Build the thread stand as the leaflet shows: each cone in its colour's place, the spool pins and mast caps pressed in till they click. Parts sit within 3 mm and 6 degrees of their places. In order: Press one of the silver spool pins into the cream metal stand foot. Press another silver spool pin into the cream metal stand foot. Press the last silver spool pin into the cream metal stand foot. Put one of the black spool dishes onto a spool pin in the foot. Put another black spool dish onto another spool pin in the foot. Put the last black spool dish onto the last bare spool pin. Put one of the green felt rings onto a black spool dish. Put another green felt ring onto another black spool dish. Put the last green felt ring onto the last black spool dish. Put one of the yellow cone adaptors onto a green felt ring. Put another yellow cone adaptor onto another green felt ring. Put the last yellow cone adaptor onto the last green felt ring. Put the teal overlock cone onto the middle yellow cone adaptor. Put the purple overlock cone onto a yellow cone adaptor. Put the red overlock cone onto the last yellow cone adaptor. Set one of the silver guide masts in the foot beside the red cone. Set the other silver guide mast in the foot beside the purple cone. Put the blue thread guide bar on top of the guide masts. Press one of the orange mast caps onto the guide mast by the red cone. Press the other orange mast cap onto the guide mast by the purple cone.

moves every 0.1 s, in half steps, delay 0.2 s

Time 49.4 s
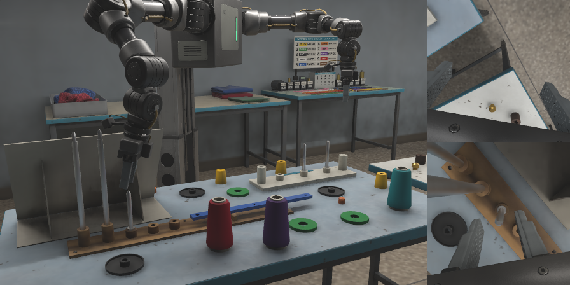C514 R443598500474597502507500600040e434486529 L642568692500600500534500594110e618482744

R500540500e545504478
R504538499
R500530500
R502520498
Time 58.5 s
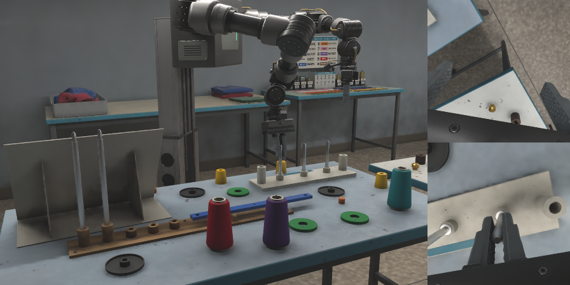C514 R560607606509597476407500464011e565503576 L642568692500600500534500594110e618482744

R500498500
hold
hold
hold
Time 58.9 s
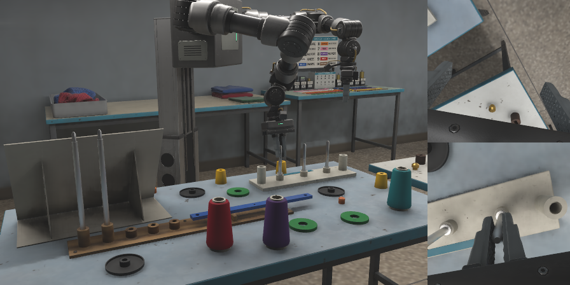C514 R560607606509597476407500464011e565503576 L643568692500600500534500594110e618482744

hold
R500500500
R500506500
R500512500
R500516500
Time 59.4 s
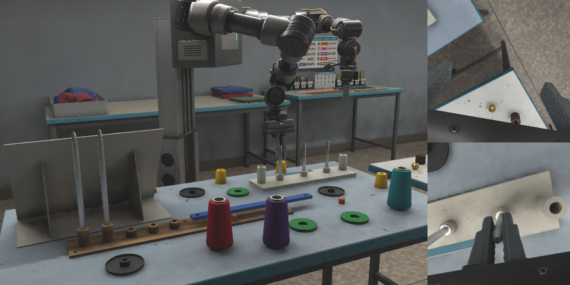C514 R560607606509597476407500464011e565503576 L643568692500600500534500594110e618482744

R500516500
R500514500
R500516500
R500518500
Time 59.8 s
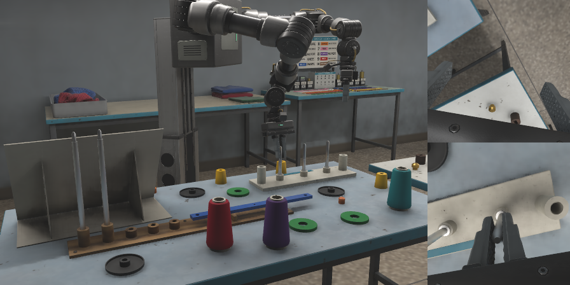C514 R560609606509597475407500464011e565504576 L642568692500600500534500594110e618482744

hold
R500520500
hold
hold
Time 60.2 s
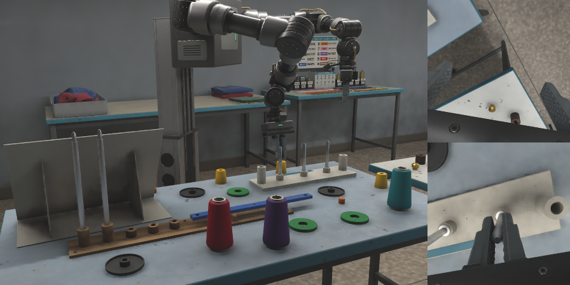C514 R560609606509596475407500464011e565504576 L642568692500600500534500594110e618482744

R502504498
R502506500
R500504500
R500500500
R500496500
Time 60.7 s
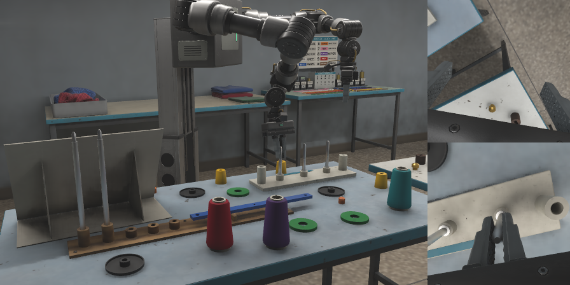C514 R560609606509597476407499464011e565504576 L643568692500600500534500594110e618482744

R500494502
hold
hold
hold
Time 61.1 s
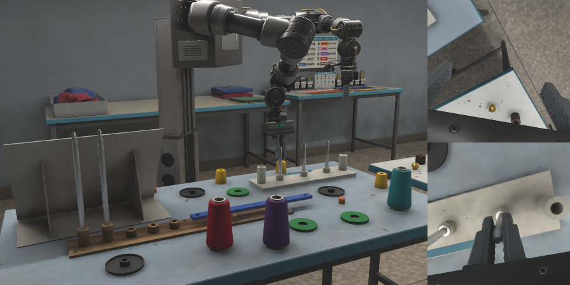C514 R560609606509597476407499464011e565504576 L643568692500600500534500594110e618482744

hold
hold
R500500500
hold
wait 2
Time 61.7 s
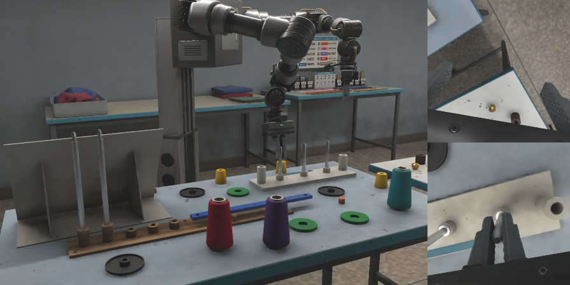C514 R560608606509597476407500464011e565504576 L643568692500600500534500594110e618482744

R500500500500500500534
hold
hold
hold
R498500500
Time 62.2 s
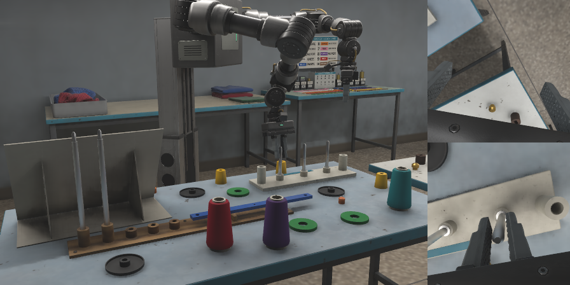C514 R560608606509597476407500464034e565504576 L643568692500600500534500594110e618482744

hold
hold
hold
R498480500
R498458498
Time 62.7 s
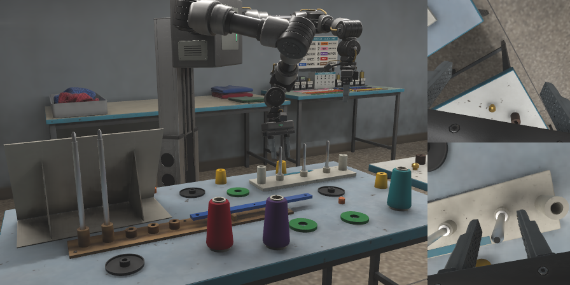C514 R560608606509597476407500464045e565504576 L643568692500600500534500594110e618482744

R500436498
R506426497500498500500
R528442485498490498500
R549466469493482495500
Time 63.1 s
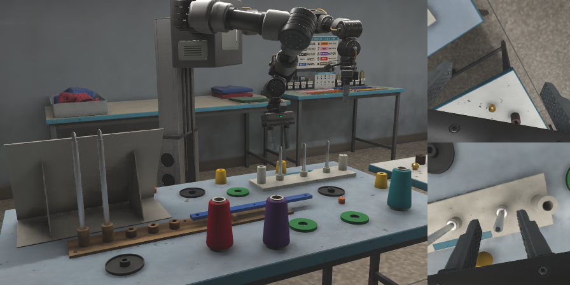C514 R560596605509597476407500464045e566494574 L643568692500600500534500594110e618482744

R566488460491476495500e493474481
R575500454491474493500e490482477
R577504452491472493500e487488474
R575504453491472493500e485496470
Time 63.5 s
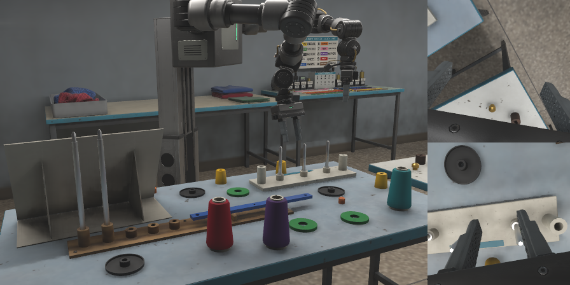C514 R575592596518594472415501447045e565488570 L643568692500600500534500594110e618482744

R570508459490472492500e480518467
R565518464490472492500e478534465
R559534465493476493500e474548468
R553548466495482495500e475552474
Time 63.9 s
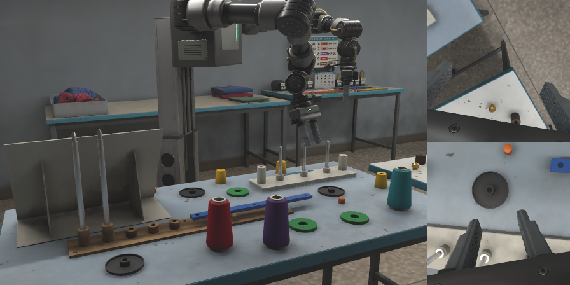C514 R588594589527592471427500432045e561490563 L643568692500600500534500594110e618482744

R542564474497488496500
R534576484499492496500e483564497
R523580490499494496500e480574499
R515580491497494496500
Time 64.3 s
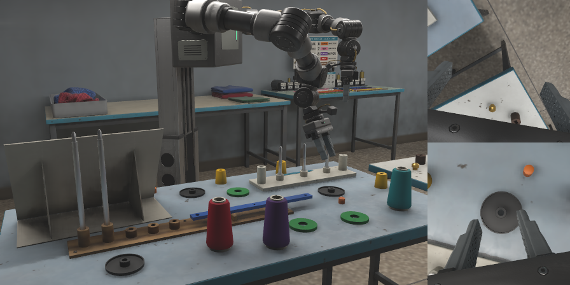C514 R598607583532590471434500425045e557502560 L643568692500600500534500594110e618482744

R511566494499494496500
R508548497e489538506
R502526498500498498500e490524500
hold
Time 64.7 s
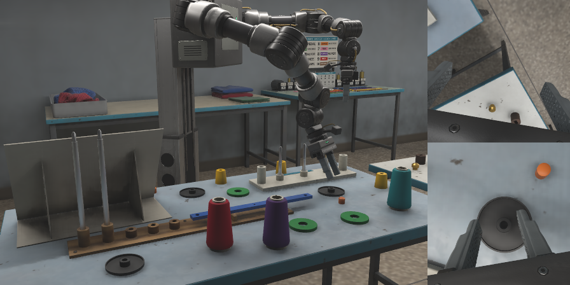C514 R601621581535589472437500422045e554514562 L643568692500600500534500594110e618482744

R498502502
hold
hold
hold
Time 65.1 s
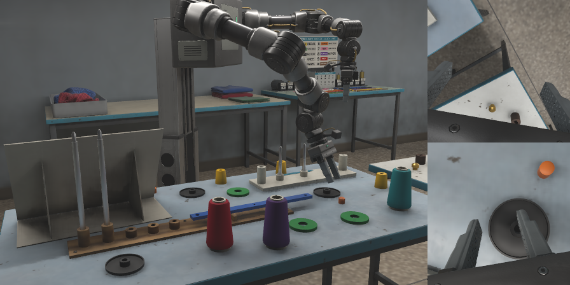C514 R601623581535589471437500422045e554515562 L643568692500600500534500594110e618482744

R489500496
R478500490
R469500483
R462500478
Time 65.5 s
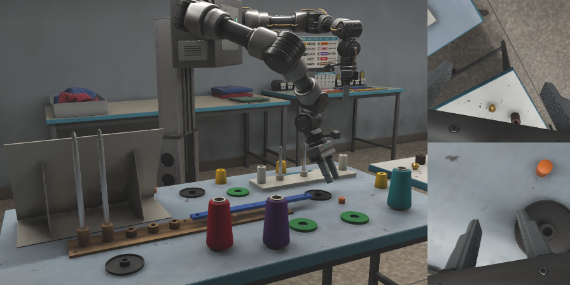C514 R599623580535589471437500422045e553515560 L643568692500600500534500594110e618482744

R459502475e467504463
R464506478e463512464
R477514486e474516478
R491518493
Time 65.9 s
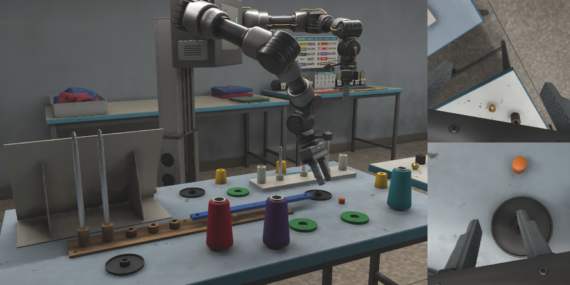C514 R590624575535589471437500422045e546516553 L642568692500600500534500594110e618482744

R500512498
hold
hold
hold
